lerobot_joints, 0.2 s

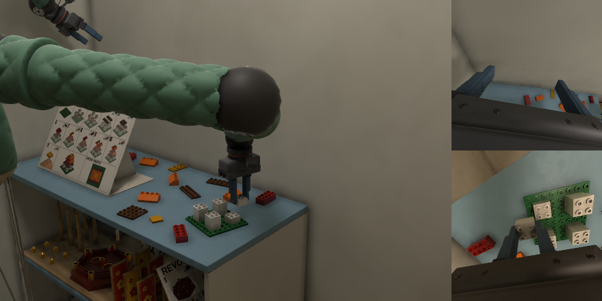R joints 86 69 -109 115 -102 70 -30, 641 -417 65, 0 0 -100, -98 21 0, 30. L joints 152 -14 146 130 114 52 66, 704 380 441, 75 -18 -64, -8 -98 18, 110. Torso joints 694. Base. Camera -312 -1281 643, 68 66 -32, 69 -72 -1
{"right_j1.pos": 85.7, "right_j2.pos": 69.4, "right_j3.pos": -108.7, "right_j4.pos": 115.0, "right_j5.pos": -101.9, "right_j6.pos": 69.8, "right_j7.pos": -29.9, "right_grip.pos": 28, "left_j1.pos": 151.9, "left_j2.pos": -14.1, "left_j3.pos": 146.3, "left_j4.pos": 129.9, "left_j5.pos": 113.9, "left_j6.pos": 52.0, "left_j7.pos": 66.3, "left_grip.pos": 100, "t1.pos": 694.3, "forward.pos": 0.0, "left.pos": 0.0, "turn_left.pos": 0.0}

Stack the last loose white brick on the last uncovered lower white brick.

{"right_j1.pos": 86.3, "right_j2.pos": 72.0, "right_j3.pos": -110.2, "right_j4.pos": 118.3, "right_j5.pos": -102.9, "right_j6.pos": 69.8, "right_j7.pos": -29.0, "right_grip.pos": 0, "left_j1.pos": 151.8, "left_j2.pos": -14.1, "left_j3.pos": 146.3, "left_j4.pos": 129.7, "left_j5.pos": 113.8, "left_j6.pos": 51.9, "left_j7.pos": 66.5, "left_grip.pos": 100, "t1.pos": 693.1, "forward.pos": 0.1, "left.pos": 0.0, "turn_left.pos": 0.0}
